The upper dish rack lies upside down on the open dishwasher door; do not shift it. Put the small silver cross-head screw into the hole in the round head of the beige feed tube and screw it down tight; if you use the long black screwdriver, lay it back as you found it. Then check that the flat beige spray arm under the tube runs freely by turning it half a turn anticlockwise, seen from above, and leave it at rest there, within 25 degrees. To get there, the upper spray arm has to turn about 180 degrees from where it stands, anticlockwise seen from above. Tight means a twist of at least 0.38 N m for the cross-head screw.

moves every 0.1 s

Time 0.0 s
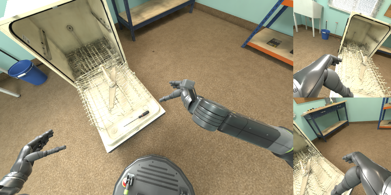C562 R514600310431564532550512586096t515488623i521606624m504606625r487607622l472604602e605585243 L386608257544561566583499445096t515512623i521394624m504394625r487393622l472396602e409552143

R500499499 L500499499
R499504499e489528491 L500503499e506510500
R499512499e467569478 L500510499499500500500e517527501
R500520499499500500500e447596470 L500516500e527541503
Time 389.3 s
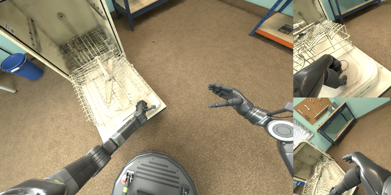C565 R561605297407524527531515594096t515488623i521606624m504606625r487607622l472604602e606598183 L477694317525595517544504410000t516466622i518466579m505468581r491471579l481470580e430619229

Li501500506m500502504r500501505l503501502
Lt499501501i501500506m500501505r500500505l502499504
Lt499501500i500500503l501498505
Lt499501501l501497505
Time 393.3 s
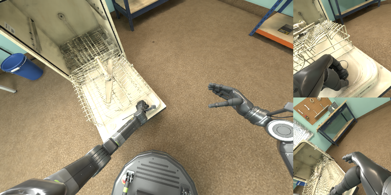C565 R561605297407524527531515594096t515488623i521606624m504606625r487607622l472604602e606598183 L477694317525595517544504411006t514479626i520460615m504456616r489456613l470449606e430619229

Lt499506500i500502497
Li500501498
L500500501498499503500t500499500i499500500
L500500502496499507500i500499502l500499500
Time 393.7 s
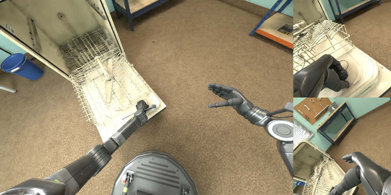C565 R561605297407524527531515594096t515488623i521606624m504606625r487607622l472604602e606598183 L477695317523596515545504411010t514483626i520460615m504456616r489456613l470449606e431619230

L501499502496500509500t500498500i500498502m500498500r500498500l500498500
L500500502496500509500t500499500i500498501m500497501r500497500l499497500
L500499501497500506500t500500499i500497500m499497500r499497500l499497500
L499499500499500504500t500501499i500490503m498489503r499490503l499493501
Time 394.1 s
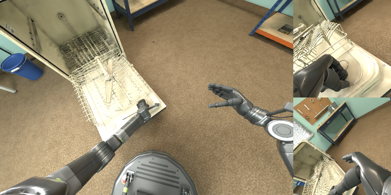C565 R561605297407524527531515594096t515488623i521606624m504606625r487607622l472604602e606598183 L477695317513599510545503411014t515483626i520456616m504453617r488453613l468446606e435618233

Lt500500498i500482507m499482506r499486506l501487502
L500499500t500497498i501476508m500483506r499481507l502485502
Lt500495499i502475506m501487505r500485505l502488502
Li502485503m501493503r500490503l503492501
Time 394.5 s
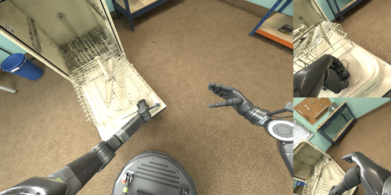C565 R561605297407524527531515594096t515488623i521606624m504606625r487607622l472604602e606598183 L477695318511599510544504411035t515480624i521428625m503433624r487432621l470429609e435618233

Li501497500
Li500504499m501496501
Lt500499500r500499500
Lm500496501
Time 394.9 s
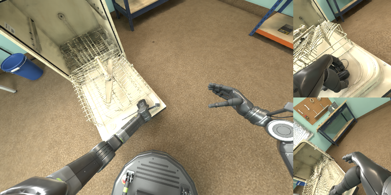C565 R561605297407524527531515594096t515488623i521606624m504606625r487607622l472604602e606598183 L477695318511599511544504411034t515479624i521429625m504430625r487429622l472427609e435618233

hold
Lm500499500
Lm500501500
Lt500503500i500497500m500498499r500496500l500497500
L499494500t500505500i500495500m500496500r500494500l500494500
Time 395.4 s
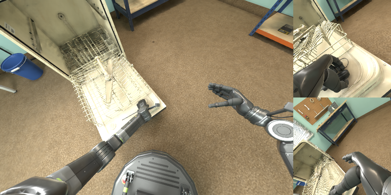C565 R561605297407524527531515594096t515488623i521606624m504606625r487607622l472604602e606598183 L477695318511599510544504411037t515480624i521428625m504427625r487427622l472425609e435618233

L499487500
L500477500t500502500
L502468499e489499499
L502458497e484498502
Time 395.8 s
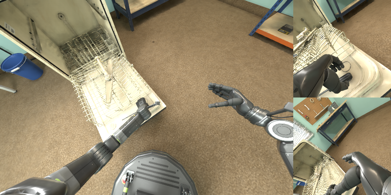C565 R561605297407524527531515594096t515488623i521606624m504606625r487607622l472604602e606598183 L477685317511599511545505411044t515483624i521424625m504424625r487423622l472421609e432618232

L502450494e484498501
L504444492e488498499
L505443491e494499500
L503460494
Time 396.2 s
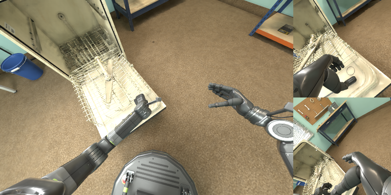C565 R561605297407524527531515594096t515488623i521606624m504606625r487607622l472604602e606598183 L479662314512599511545505411044t515483624i521424625m504424625r487423622l472421609e427618232

L501483497499500500500
hold
hold
Lt502499500i500497501
Lt523490500i500486501m500491502r500497500
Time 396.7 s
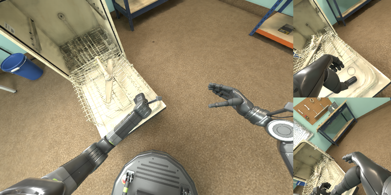C565 R561605297407524527531515594096t515488623i521606624m504606625r487607622l472604602e607598183 L479661314511599510545504411044t515482624i521424625m504424625r487423622l472421609e427618232

Lt546467490i503458492m500474503r499483501l498493499
Lt550446473i504448481m500442490r498461496l494482495
Lt528435458i505452473m500441481r496446484l491469486
Lt495443459i503473480m500455476r497457481l491466479
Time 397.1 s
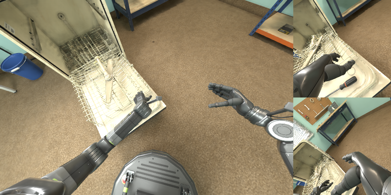C565 R561605297407524527531515594096t515488623i521606624m504606625r487607622l472604602e607598183 L479661314511599510545504411047t572432600i525370609m504369619r485384618l466403604e427618232

Lt486466474i501489490m500479484l495478485
Lt491487490l498491493
Lt500504504i495516514m500512510r500503502
Lt495518512i490548528m499560521r501532515l501516511
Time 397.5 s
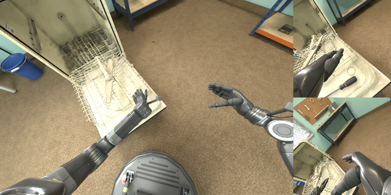C565 R561605297407524527531515594096t515488623i521606624m504606625r487607622l472604602e607598183 L479661314511599510545504411028t560400577i525362602m504351607r483362605l461381589e427618232

Lt484532513i491578525m501597495r504580504l508553513
Lt471542503i496574510m502587460r507590465l515575487
Lt469539493i500545499m502545454r506560448l513560461
Lt479524493i501515497m501511475r503519463l512525459
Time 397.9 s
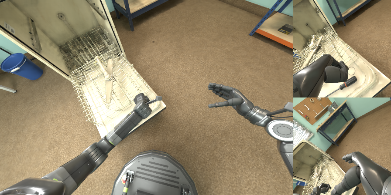C565 R561605297407524527531515594096t515488623i521606624m504606625r487607622l472604602e607598183 L479661314511599510545504411000t533442586i517445626m505455584r490459581l474458582e427618232

Lt490512496i500504499l504503479
Lt496505499m500501495r500500495l501500494
L496492501501499500500t498503498i500504499l500500498
L486474504502498501500
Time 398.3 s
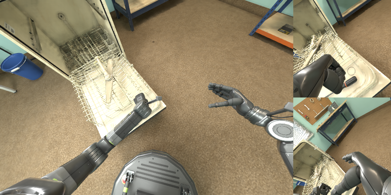C565 R561605297407524527531515594096t515488623i521606624m504606625r487607622l472604602e606598183 L479660314511599510545504411000t522455581i517450625m506457575r490460567l478461560e426618232

L477458506504498502500t499501499
L473451507504497503500i500501500e484494509
L471455508504497504500
L466462511504497504500
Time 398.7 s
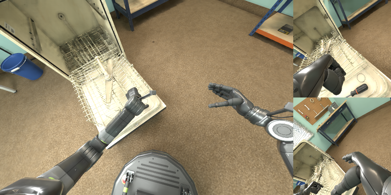C565 R561605297407524527531515594096t515488623i521606624m504606625r487607622l472604602e607598183 L468642317507598516548511413000t521456580i517452625m506457574r490460566l478461560e420616234

L460472513504497503500
L454482516505497503500e472490503
L450488517505496504500e469488500
L448491517505496504500e470487498
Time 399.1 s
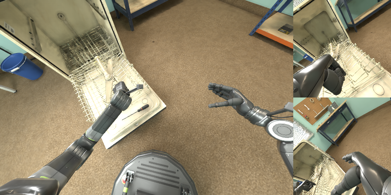C565 R561605297407524527531515594096t515488623i521606624m504606625r487607622l472604602e607598183 L450634323501597522551519416000t521456580i517453624m506457574r490460566l478461560e410611235

L449491516505497504500e472487497
L449494516505497504500e473487496
L449497517505497503500e475486496
L448499519504497503500e477486496
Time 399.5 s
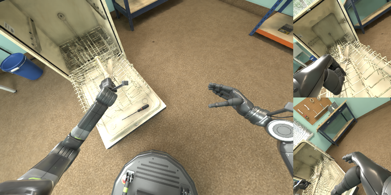C565 R561605297407524527531515594096t515488623i521606624m504606625r487607622l472604602e607598183 L429632331495596529554527420000t521456580i517453624m506457574r490460566l478461560e398606233

L447502519504497503500e480486497
L449503518504497503500e482487498
L448503517505497503500e484488498
L449504517504497503500e486490500
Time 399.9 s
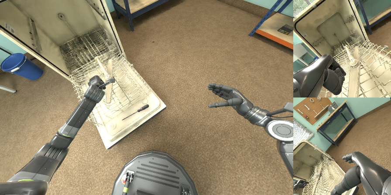C565 R561605297407524527531515594096t515488623i521606624m504606625r487607622l472604602e607598183 L408633339490594534555533424000t521456580i517453624m506457574r490460566l478461560e390601232

L453506516504497503500e490492501
L461512513504498503500
L474519509
L487528503
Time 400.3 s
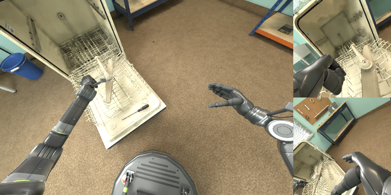C565 R561605297407524527531515594096t515488623i521606624m504606625r487607622l472604602e607598183 L391639344486592537556538427000t521456580i517453624m506457574r490460566l478461560e388598232

L498533500
L502537499
L504534499e516511502
L504530497500500500500
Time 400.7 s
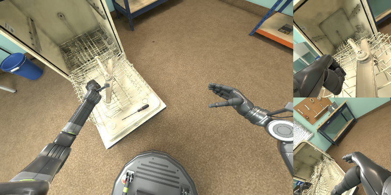C565 R561605297407524527531515594096t515488623i521606624m504606625r487607622l472604602e607598183 L391653344486592537556538427000t521456580i517453624m506457574r490460566l478461560e394603232

L507523495499501500500
L514513494499502499500
L519503494499503499500
L522498494498504500500
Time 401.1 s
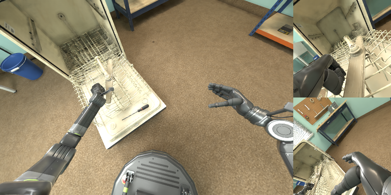C565 R561605297407524527531515594096t515488623i521606624m504606625r487607622l472604602e607598183 L396660343488592537555537425000t521456580i517453624m506457574r490460566l478461560e397606231

L522498496498505500500
L523498498499505500500
L523499500499505499500
L523498502500505500500e503501505
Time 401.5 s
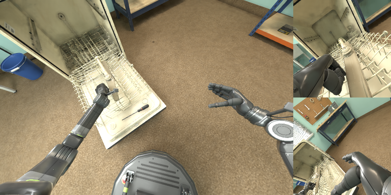C565 R561605297407524527531515594096t515488623i521606624m504606625r487607622l472604602e607598183 L406660342490593535549535420000t521456580i517453624m506457574r490460566l478461560e398607231

L523498504500505500500
L522498506500505500500
L522498508501505500500
L521498510501505500500
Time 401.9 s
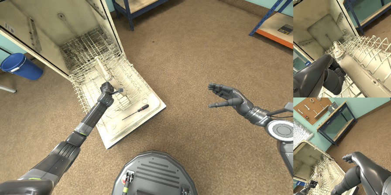C565 R561605297407524527531515594096t515488623i521606624m504606625r487607622l472604602e607598183 L415659344492593536544536417000t521456580i517453624m506457574r490460566l478461560e401607234

L520499512501505500500
L519499514502505500500
L517499514502504500500
L515498516503504500500
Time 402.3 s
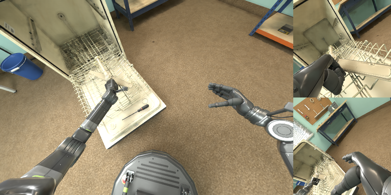C565 R561605297407524527531515594096t515488623i521606624m504606625r487607622l472604602e607598183 L423660350495592538538537415000t521456580i517453624m506457574r490460566l478461560e405608238

L513498518503503500500
L511499520503503500500
L510499521503503500500
L507499521503502500500
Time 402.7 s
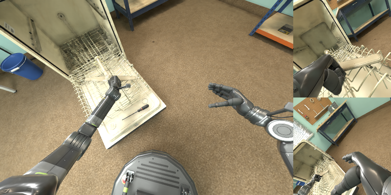C565 R561605297407524527531515594096t515488623i521606624m504606625r487607622l472604602e607598183 L427659358496591542534541415000t521456580i517453624m506457574r490460566l478461560e411609244

L506499520503501500500
L503499519503501500500e511496517
L502499516503501500500
L500498512
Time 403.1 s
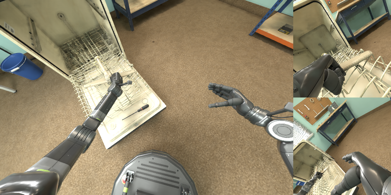C565 R561605297407524527531515594096t515488623i521606624m504606625r487607622l472604602e607598182 L429660366497589546532544416000t521456580i517453624m506457574r490460566l478461560e415607251

L500498509501500500500
L499497507501500500500
L499493503501500500500
L499480498
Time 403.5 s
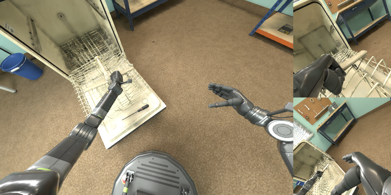C565 R561605297407524527531515594096t515488623i521606624m504606625r487607622l472604602e607598182 L429659369497588547532545417000t521456580i517453624m506457574r490460566l478461560e417607253

L496467492499499500500
L492459484498498500500
L485459479497497500500e468491488
L475465481498495500500e469489489
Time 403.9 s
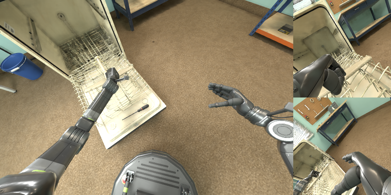C565 R561605297407524527531515594096t515488623i521606624m504606625r487607622l472604602e607598182 L426644364496589545535544417000t521456580i517453624m506457574r490460566l478461560e407605248

L464475487499493500500
L453486495500491500500
L447493500502490500500
L444495502502490500500
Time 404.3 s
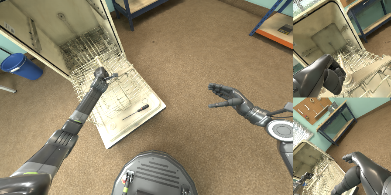C565 R561605297407524527531515594096t515488623i521606624m504606625r487607622l472604602e607598183 L408638361490589544544544422000t521456580i517453624m506457574r490460566l478461560e398601245

L445496503503490501500e490492501
L445496507503489501500e493492506
L450502514504491501500
L458509526505494502500
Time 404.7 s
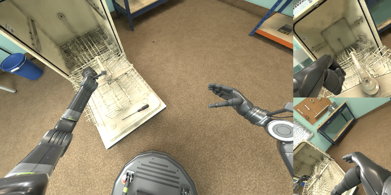C565 R561605297407524527531515594096t515488623i521606624m504606625r487607622l472604602e607598183 L386637364483587546554547430000t521456580i517453624m506457574r490460566l478461560e395598247

L471513528505497502500
L488508517
L497502505
L501498500501500501500
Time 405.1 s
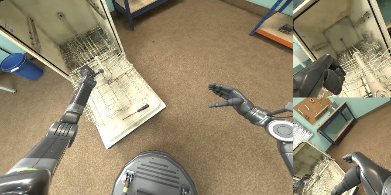C565 R561605297407524527531515594096t515488623i521606624m504606625r487607622l472604602e607598182 L378641372481585549555551434000t521456580i517453624m506457574r490460566l478461560e400598254

hold
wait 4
L501498499
hold
hold
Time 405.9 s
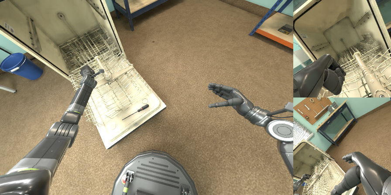C565 R561605297407524527531515594096t515488623i521606624m504606625r487607622l472604602e607598182 L378641372480584550555552434000t521456580i517453624m506457574r490460566l478461560e401598254

hold
L499512498
L498526497
L499534495499500500500
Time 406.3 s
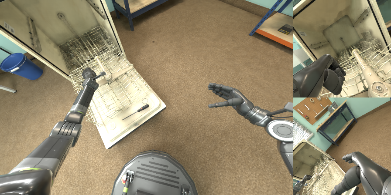C565 R561605297407524527531515594096t515488623i521606624m504606625r487607622l472604602e607598182 L378648371480585549555551434000t521456580i517453624m506457574r490460566l478461560e403599254

L499530494
L499525493500499500500
L499521492500499499500
L500512487498499499500
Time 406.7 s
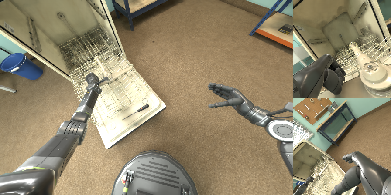C565 R561605297407524527531515594096t515488623i521606624m504606625r487607622l472604602e607598182 L378659368481585549556550434000t521456580i517453624m506457574r490460566l478461560e408601256

L499504481497498499500
L500498478497498499500e485504478
L503497477497499499500
L507498477497500499500
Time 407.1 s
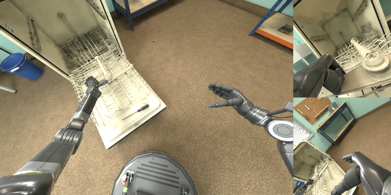C565 R561605297407524527531515594096t515488623i521606624m504606625r487607622l472604602e607598182 L378659360481588544557547433000t521456580i517453624m506457574r490460566l478461560e403603248

L509499477497500498500
L510499479497500498500
L512498480497501499500
L514499481497501499500
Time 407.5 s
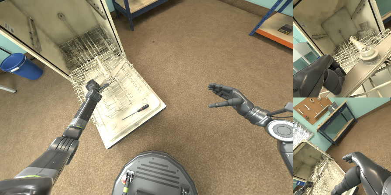C565 R561605297407524527531515594096t515488623i521606624m504606625r487607622l472604602e607598183 L383659351483590541558543431000t521456580i517453624m506457574r490460566l478461560e400605239

L515500482497502499500
L517499484497502499500
L519499485497503499500
L518498489498503499500
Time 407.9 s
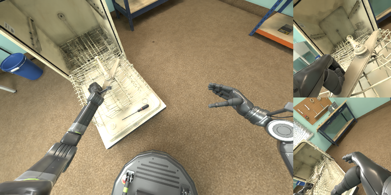C565 R561605297407524527531515594096t515488623i521606624m504606625r487607622l472604602e607598183 L390659344485591538556539427000t521456580i517453624m506457574r490460566l478461560e398606233

L514499492498502499500e496499496
L511499495499502499500e497498499
L509499496499502499500
L508498497
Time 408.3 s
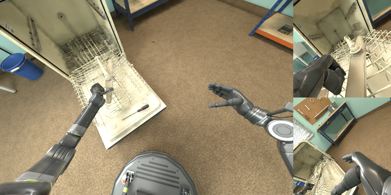C565 R561605297407524527531515594096t515488623i521606624m504606625r487607622l472604602e607598183 L395659343487592536555537425000t521456580i517453624m506457574r490460566l478461560e397606231

L506499498499501500500
hold
hold
hold
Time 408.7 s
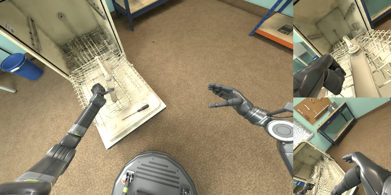C565 R561605297407524527531515594096t515488623i521606624m504606625r487607622l472604602e607598183 L396660342487593536554537424000t521456580i517453624m506457574r490460566l478461560e397606231

hold
L500498500
L498495500
L494486502501499500500
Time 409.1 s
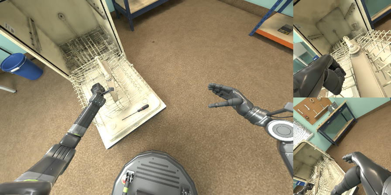C565 R561605297407524527531515594096t515488623i521606624m504606625r487607622l472604602e607598183 L395658342487592536554537424000t521456580i517453624m506457574r490460566l478461560e397605231

L489477504501498500500
L488471505501498500500
L490468503501498500500
L494464500
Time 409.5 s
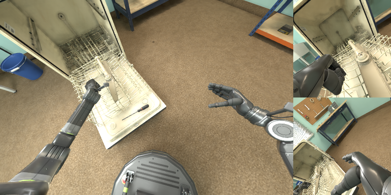C565 R561605297407524527531515594096t515488623i521606624m504606625r487607622l472604602e607598183 L391647344486592537556538427000t521456580i517453624m506457574r490460566l478461560e393602232

L499460493501499501500e484488496
L506459482e482488489
L511461472e482488483
L512461468
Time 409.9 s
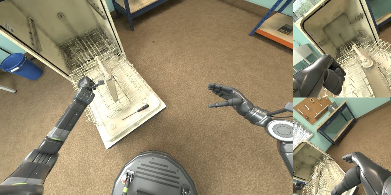C565 R561605297407524527531515594096t515488623i521606624m504606625r487607622l472604602e607598183 L394631336485591538556539427000t521456580i517453624m506457574r490460566l478461560e386597227

L512461467
L513461466
L513462466
L513461466e487487487
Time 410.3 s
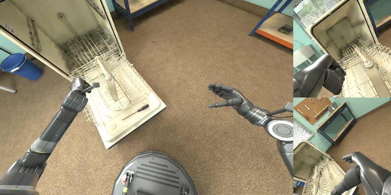C565 R561605297407524527531515594096t515488623i521606624m504606625r487607622l472604602e607598183 L399615323485591538556539427000t521456580i517453624m506457574r490460566l478461560e380593219

L511467471
L506481484
L502494494
hold
hold
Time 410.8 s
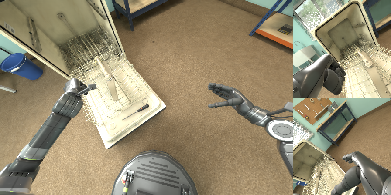C565 R561605297407524527531515594096t515488623i521606624m504606625r487607622l472604602e607598183 L402609317485592537556539427000t521456580i517453624m506457574r490460566l478461560e377590217

hold
hold
hold
L499499500
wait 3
Lt500500501i500498501
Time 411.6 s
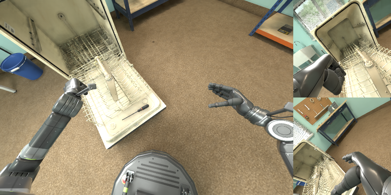C565 R561605297407524527531515594096t515488623i521606624m504606625r487607622l472604602e607598183 L401609317485592537556539427000t521456580i517453624m506457574r490460566l478461560e377590217

Lt499500513i499486504m500499508r500500502
Lt497514535i500472505m499494527r500501519l501503510
Lt495541541i501454501m498462546r498479547l500494534
Lt495553528i504458497m498440540r496445551l495465547
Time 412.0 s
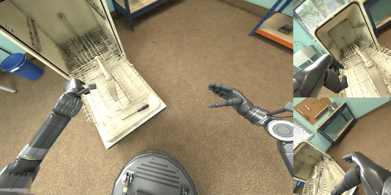C565 R561605297407524527531515594096t515488623i521606624m504606625r487607622l472604602e607598183 L401609317485592537556539427038t517480621i517416629m503437615r489453603l477462584e377590217

Lt497539510i504473496m497447521r497439534l493439533
Lt499520499i503485496m501471504r500454508l495443508
Lt500508498m501490500r501480498
Lr501491498l500489495
